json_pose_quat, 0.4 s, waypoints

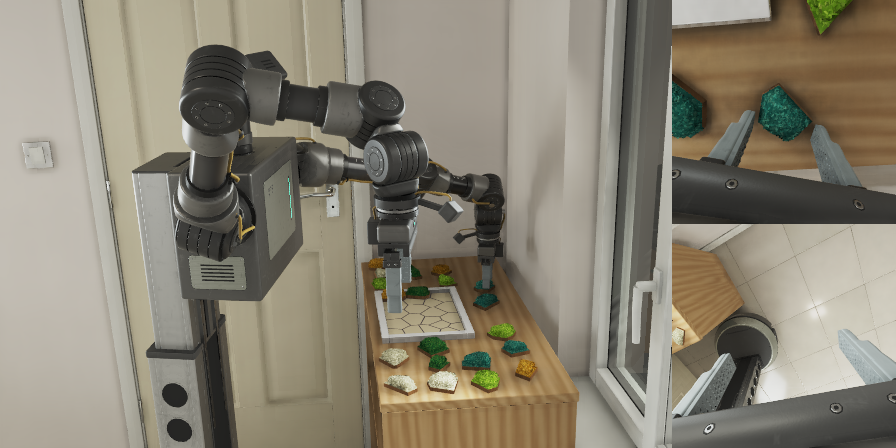R 449 -446 433, 0 0 -100, 0 -100 0, 110. L 564 613 30, 0 0 -100, 8 100 0, 61. Base. Camera 600 -1557 895, -21 93 -30, 98 20 -5
{"right": {"position": [0.449, -0.446, 0.433], "rotation": [0.000, -1.000, 0.000, 0.000], "gripper": 0.110}, "left": {"position": [0.564, 0.613, 0.030], "rotation": [0.001, -0.040, -0.999, 0.000], "gripper": 0.061}, "base": [0.000, 0.000, 0.000]}

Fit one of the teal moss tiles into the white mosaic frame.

{"right": {"position": [0.450, -0.446, 0.433]}, "left": {"position": [0.564, 0.612, 0.028], "rotation": [0.000, -0.033, -0.999, -0.002], "gripper": 0.033}, "base": [0.000, 0.000, -0.001]}
